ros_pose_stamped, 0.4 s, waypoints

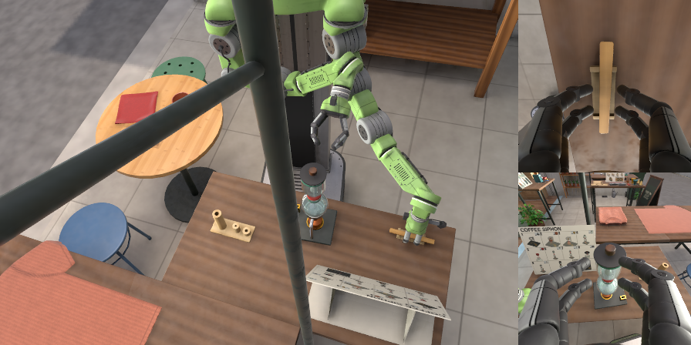R 416 173 1158, 84 -19 -51, -20 -98 3, 40, tips 18 -28 147, 18 28 147, -18 28 146, -18 -28 146. L 515 495 769, 0 -1 -100, 98 -19 0, 34, tips 18 25 147, 18 -25 146, -18 -25 147, -18 24 147. Base. Camera 1244 255 2273, -52 -21 -83, -18 98 -13
right_pose: {position: {x: 0.4161, y: 0.1735, z: 1.1584}, orientation: {x: 0.865, y: -0.082, z: 0.492, w: 0.065}}
right_gripper: {position: 0.0402}
right_thumb: {thumb_x: 0.0183, thumb_y: -0.0280, thumb_z: 0.1468}
right_index: {index_x: 0.0184, index_y: 0.0282, index_z: 0.1469}
right_middle: {middle_x: -0.0184, middle_y: 0.0280, middle_z: 0.1464}
right_ring: {ring_x: -0.0184, ring_y: -0.0281, ring_z: 0.1463}
left_pose: {position: {x: 0.5155, y: 0.4948, z: 0.7688}, orientation: {x: 0.771, y: 0.637, z: -0.003, w: 0.002}}
left_gripper: {position: 0.0337}
left_thumb: {thumb_x: 0.0185, thumb_y: 0.0248, thumb_z: 0.1468}
left_index: {index_x: 0.0184, index_y: -0.0248, index_z: 0.1465}
left_middle: {middle_x: -0.0184, middle_y: -0.0245, middle_z: 0.1466}
left_ring: {ring_x: -0.0184, ring_y: 0.0245, ring_z: 0.1467}
base: {forward: 0.0000, left: 0.0000, turn_left: 0.000}

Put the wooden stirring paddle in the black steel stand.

right_pose: {position: {x: 0.4158, y: 0.1733, z: 1.1585}, orientation: {x: 0.865, y: -0.082, z: 0.492, w: 0.065}}
right_gripper: {position: 0.0398}
right_thumb: {thumb_x: 0.0183, thumb_y: -0.0273, thumb_z: 0.1467}
right_index: {index_x: 0.0184, index_y: 0.0283, index_z: 0.1469}
right_middle: {middle_x: -0.0184, middle_y: 0.0275, middle_z: 0.1470}
right_ring: {ring_x: -0.0184, ring_y: -0.0282, ring_z: 0.1462}
left_pose: {position: {x: 0.5162, y: 0.4944, z: 0.7584}, orientation: {x: 0.771, y: 0.637, z: -0.001, w: 0.003}}
left_gripper: {position: 0.0339}
left_thumb: {thumb_x: 0.0185, thumb_y: 0.0249, thumb_z: 0.1469}
left_index: {index_x: 0.0184, index_y: -0.0251, index_z: 0.1465}
left_middle: {middle_x: -0.0184, middle_y: -0.0255, middle_z: 0.1465}
left_ring: {ring_x: -0.0184, ring_y: 0.0255, ring_z: 0.1465}
base: {forward: 0.0002, left: -0.0002, turn_left: 0.000}
